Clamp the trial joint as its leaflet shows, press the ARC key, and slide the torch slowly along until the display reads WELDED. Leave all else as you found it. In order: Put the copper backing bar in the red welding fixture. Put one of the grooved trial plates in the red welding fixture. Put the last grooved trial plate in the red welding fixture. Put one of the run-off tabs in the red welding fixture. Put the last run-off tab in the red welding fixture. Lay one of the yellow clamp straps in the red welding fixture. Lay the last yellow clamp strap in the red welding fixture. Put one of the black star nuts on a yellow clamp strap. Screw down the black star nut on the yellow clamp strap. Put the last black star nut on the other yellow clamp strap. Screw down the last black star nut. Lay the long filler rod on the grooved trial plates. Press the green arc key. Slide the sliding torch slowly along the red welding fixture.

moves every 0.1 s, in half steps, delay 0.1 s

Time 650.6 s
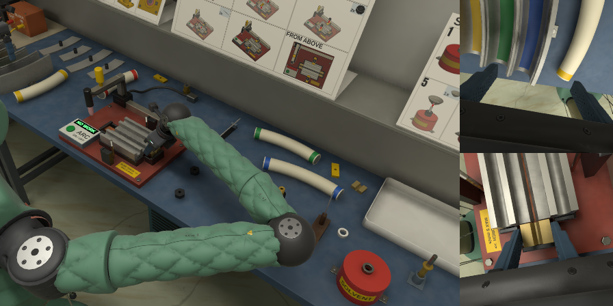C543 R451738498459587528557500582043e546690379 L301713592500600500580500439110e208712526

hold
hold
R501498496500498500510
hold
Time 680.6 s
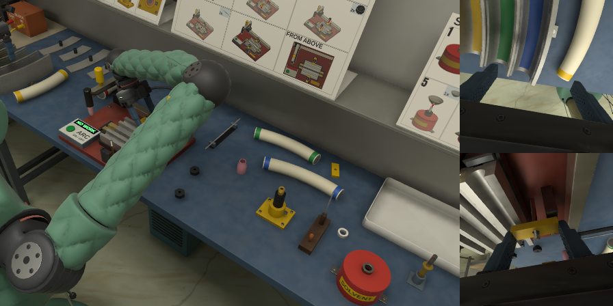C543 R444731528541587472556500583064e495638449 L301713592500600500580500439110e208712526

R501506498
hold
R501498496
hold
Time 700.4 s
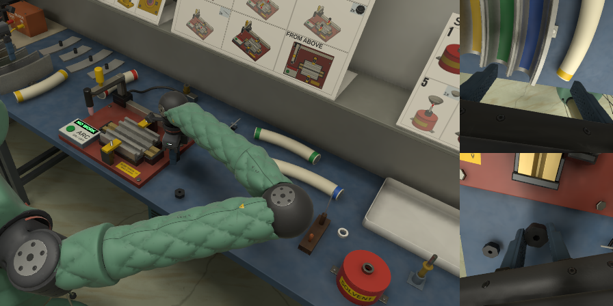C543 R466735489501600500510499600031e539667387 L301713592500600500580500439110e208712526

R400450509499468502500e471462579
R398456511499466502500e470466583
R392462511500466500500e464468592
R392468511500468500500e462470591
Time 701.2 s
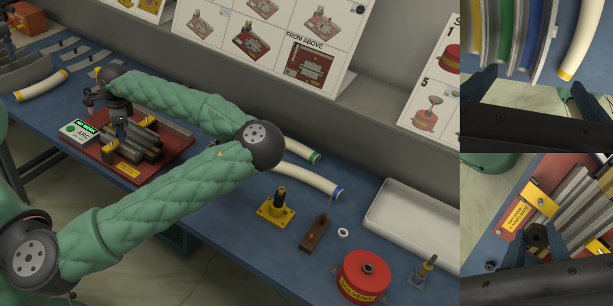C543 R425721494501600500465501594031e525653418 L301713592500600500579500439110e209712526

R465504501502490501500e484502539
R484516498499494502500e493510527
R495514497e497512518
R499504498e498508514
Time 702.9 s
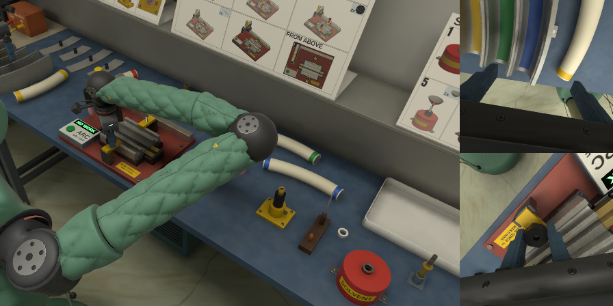C543 R420729495501600500463500593031e523654425 L301713592500600500580500439110e208712526

R499502498500614500500
R501502498500616500500e477454494
R501502498500616500500e470448494
R501502498500616500500
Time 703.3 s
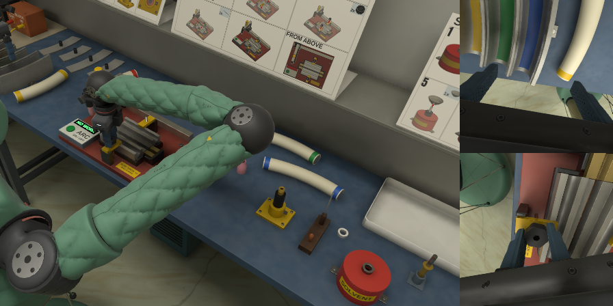C543 R420729495501600500541500591031e518643422 L301713592500600500579500439110e209712526

R501502498500614500500e468448496
R501502498500618500500
R501502498500616500500e460442494
R501502498500614500500
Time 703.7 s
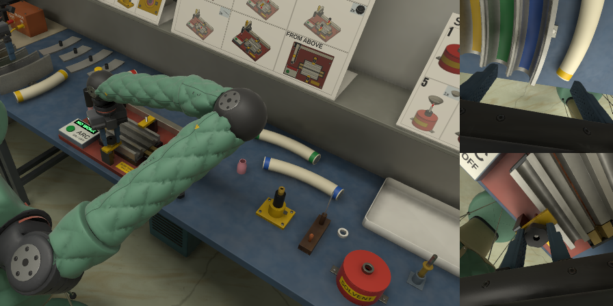C543 R420729495500600499595500531031e511631419 L301713592500600500580500439110e208712526

R501502498500614500500e452442494
R501502498500616500500
R501502498500616500500e439438495
R501502498500614500500
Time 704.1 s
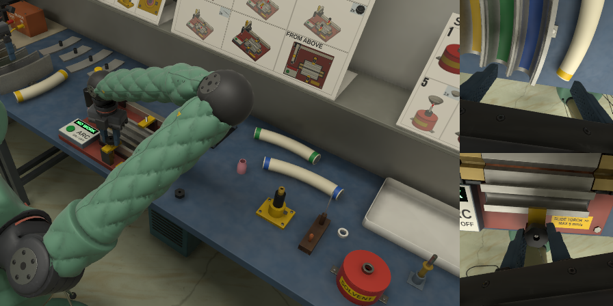C543 R420729495500600499588500452031e501619415 L301713592500600500580500439110e209712526

R501502496500616500500
R501502496500614500500e420434496
R501502496500614500500
R501502496500616500500
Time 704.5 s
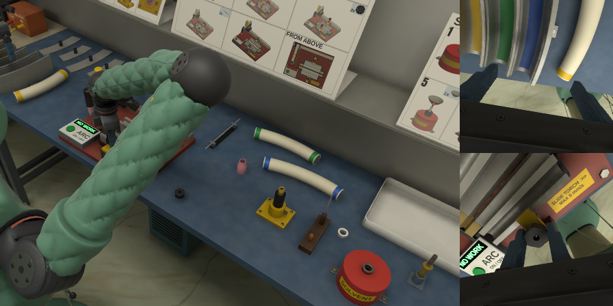C543 R420729495499600500524500403031e485604411 L301713592500600500580500439110e209712526

R499502496498616499500
R499502496498610499510
R501502496498568499500
R501502496498528499500
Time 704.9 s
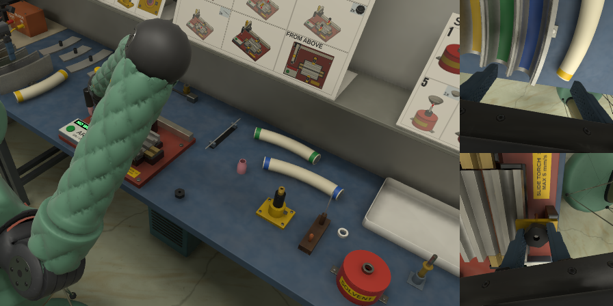C543 R420729495499600500449500414031e468593409 L301713592500600500579500439110e209712526

hold
R501496498500494500500
R499496496502454501500
R499496496502414501500
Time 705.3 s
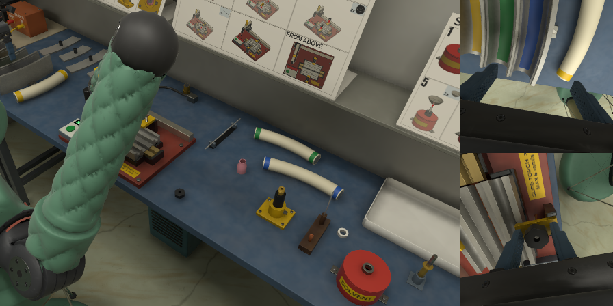C543 R420730495499600500449499414041e471595409 L301713592500600500579500439110e209712526

R501498496500392500500
R502498499501390498500
R500498500500390500500
R499498498500390500500
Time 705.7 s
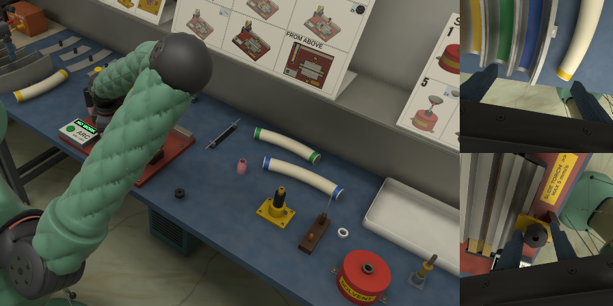C543 R420729495500600500523500403041e490608412 L301713592500600500579500439110e209712526

R499498498502390501500e567568528
R499498496502388501500
R501496496500390500500
R501498496500390500500e551568528
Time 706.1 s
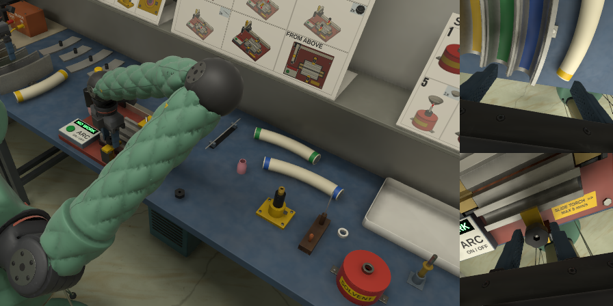C543 R420729495500600499586500448041e504622416 L301713592500600500580500439110e208712526

R501498498500388500500
R501498498500388500500e541564527
R501498498500390500500
R501498498500390500500e533560523
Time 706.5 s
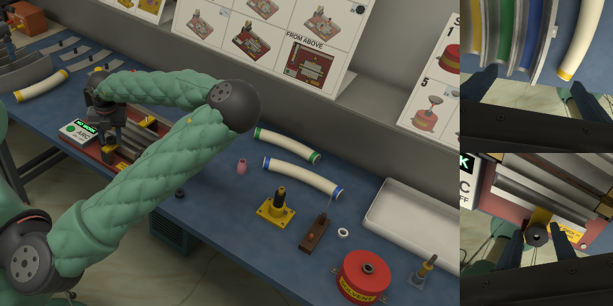C543 R420729495501600499596500527041e513635419 L301713592500600500579500439110e208712526

R501498498500392500500
R501496496500390500500e527558522
R501498496499390502500
R499498498499388502500e523556523
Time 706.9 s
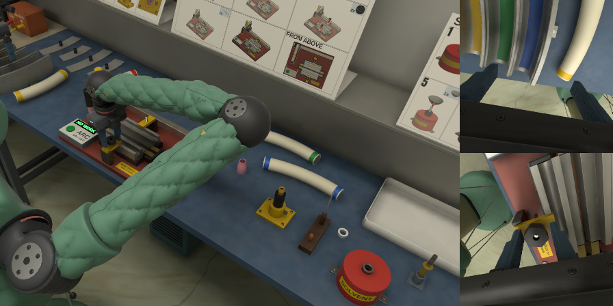C543 R420729495501600500539500592041e519646422 L301713592500600500579500439110e209712526

R501498498500388500500
R501498498502390501500e518550519
R499500496500388500500
R501498498500388500500e515552520
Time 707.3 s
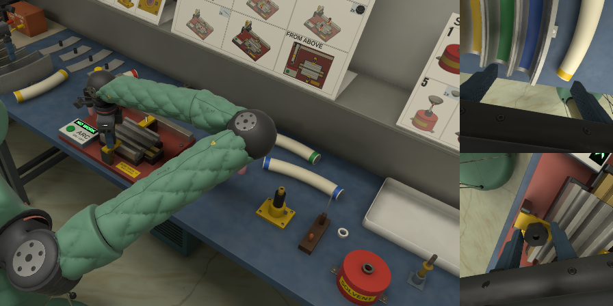C543 R420729495500600500471500596041e524656425 L301713592500600500580500439110e208712526

R501498498500388500500
R501498498500388500500e511552521
R499498496500388500500
R499498496500388500500e508544518
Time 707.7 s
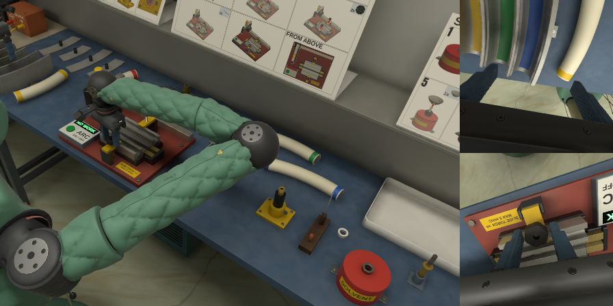C543 R420729495500600500410500545041e527667428 L301713592500600500579500439110e208712526

R501498496500388500500
R501498498500396500500e506544518
R501498498500432500500
hold
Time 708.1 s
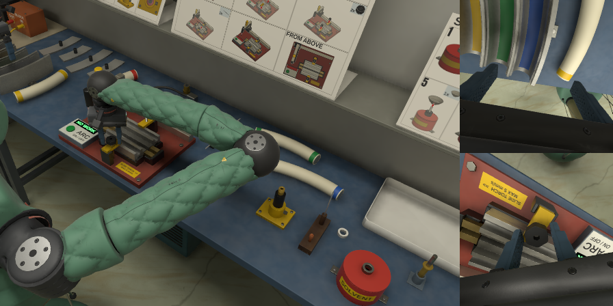C543 R420729495499600500404499471041e528674430 L301713592500600500579500439110e208712526

R499498498502496501500
hold
R501498496
hold
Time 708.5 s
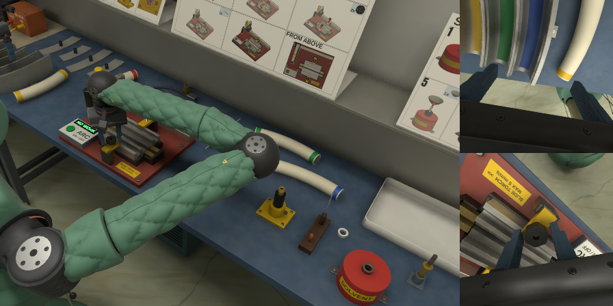C543 R420729495499600501406500466041e528675430 L301713592500600500580500439110e208712526

hold
R499498498500500500460
hold
hold
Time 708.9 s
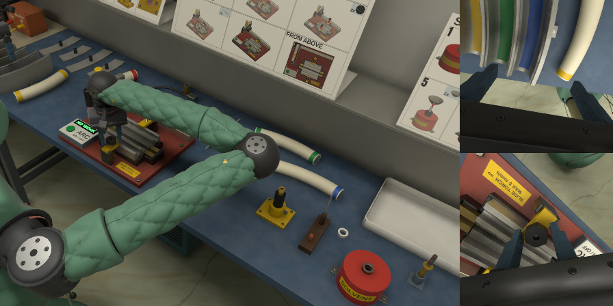C543 R420729495499600501406500466030e528675430 L301713592500600500579500439110e208712526

hold
R501498496500524500500
R501498496500566500500e494478498
R501498496500598500500
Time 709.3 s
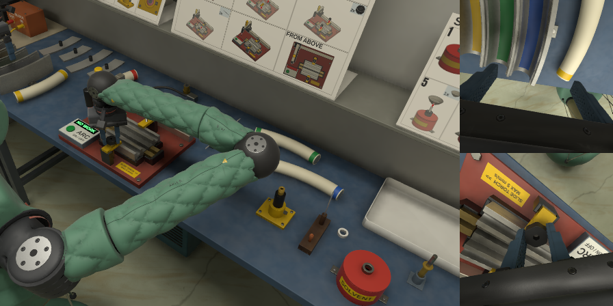C543 R420729495499600501401500487030e528672429 L301713592500600500580500439110e208712526

R501498496500610500500e487458495
R501498496500610500500
R501498496500610500500e485458496
R501498496500612500500
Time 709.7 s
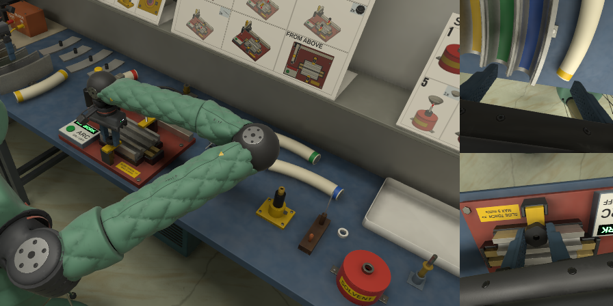C543 R420729495500600501428500569030e526663427 L301713592500600500580500439110e208712526

R499498496500612500500e483456495
R499498498499612502500e481454495
R499498498499610502500
R499498498500610500500e479454494
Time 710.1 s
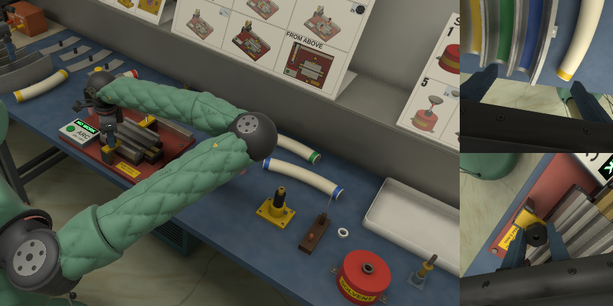C543 R420729495501600500490500600030e522653424 L301712592500600500579500439110e208712526

R499498498500612500500
R499498498500612500500e475452493
R499498498500610500500
R499498498500612500500e470448494
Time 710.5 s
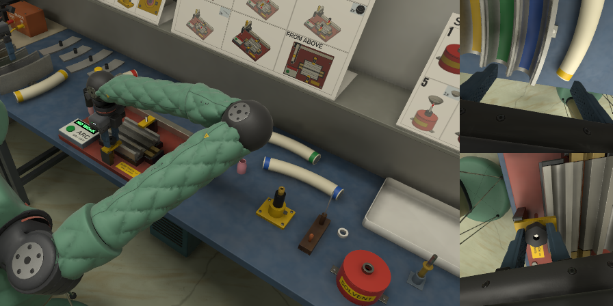C543 R420729495501600500565500576030e517642421 L301713592500600500579500439110e209712526

R499498498500612500500
R499498498500610500500e465446493
R501498498500610500500
R499498498500610500500e456442493
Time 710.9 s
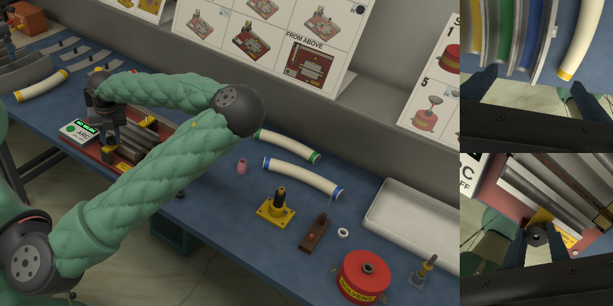C543 R420729495500600499600500505030e510630418 L301713592500600500579500439110e208712526

R501498498500610500500
R499498498500614500500e446438492
R501498498500610500500
R501498498500612500500
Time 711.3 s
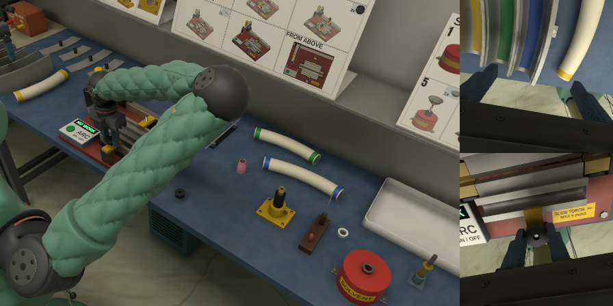C543 R420729495500600499573500432030e499617415 L301713592500600500579500439110e209712526

R501498498500612500500e429436494
R501498498500612500500
R499498498500608500500
R501498498500608500500
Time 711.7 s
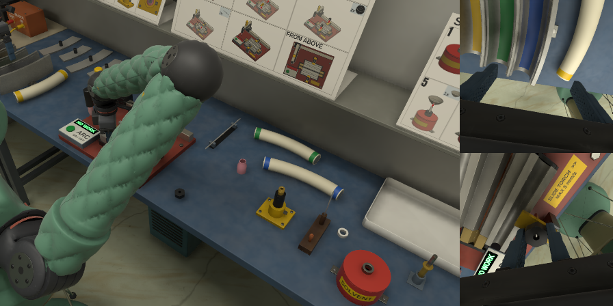C543 R420729495499600500491500400030e484603411 L301713592500600500579500439110e209712526

R501498498500610500500
R501498498500588500510
R501498498501542498500
R501498496500512500500
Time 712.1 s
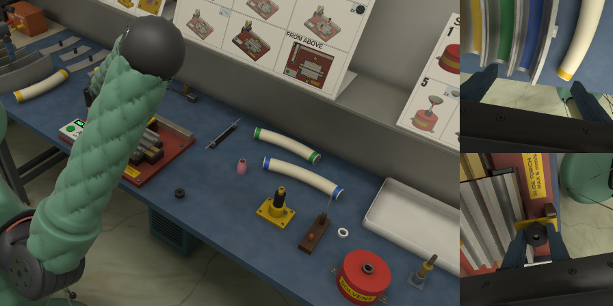C543 R420729495499600500445500417040e469594409 L301713592500600500580500439110e209712526

R501498496
R501496496500474500500
R499496496500432500500
R501498496500402500500
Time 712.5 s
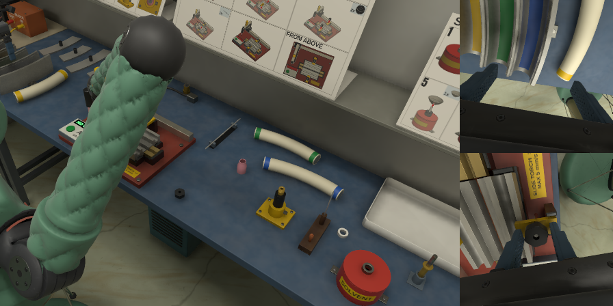C543 R419729495499600500463499407040e475597410 L301713592500600500579500439110e209712526

R502498499500390500500
R501498498500390500500
R499498498502388501500
R499498498502388501500e567568528
